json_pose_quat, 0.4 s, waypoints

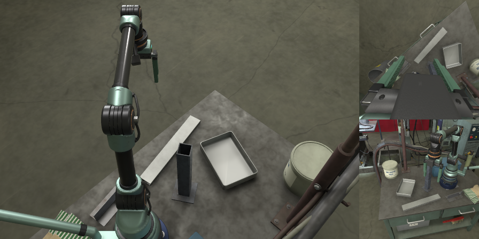R 398 -6 358, 0 0 -100, 0 -100 0, 80. Camera -307 -140 1093, 60 2 -80, 1 -100 -2
{"arm": {"position": [0.398, -0.006, 0.358], "rotation": [0.000, 1.000, 0.000, 0.000], "gripper": 0.080}}

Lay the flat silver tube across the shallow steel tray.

{"arm": {"position": [0.397, -0.008, 0.348]}}
